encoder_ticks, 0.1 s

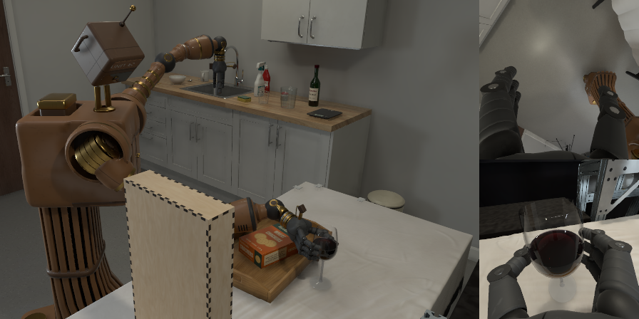R joints 40 0 61 110 59 -20, 800 -428 884, 56 -81 -18, -82 -57 0, 73, tips 0 -50 145, 23 39 147, 0 41 147, -23 35 147. L joints -34 136 37 144 -98 56, 509 686 1180, 0 0 -100, 0 -100 0, 126, tips 0 76 145, 23 -74 147, 0 -74 147, -23 -74 147. Torso joints 630. Camera 407 -1530 1618, 9 93 -36, 100 -9 3
2509,2052,2742,3299,2716,1816,73,0,-50,145,23,39,147,0,41,147,-23,35,147,1664,3598,2472,3691,933,2686,126,0,76,145,23,-74,147,0,-74,147,-23,-74,147,630

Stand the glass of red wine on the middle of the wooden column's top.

2513,2052,2782,3318,2738,1774,59,0,-33,144,23,27,146,0,29,146,-23,29,146,1666,3597,2474,3689,933,2686,126,0,76,145,23,-74,147,0,-74,147,-23,-74,147,630
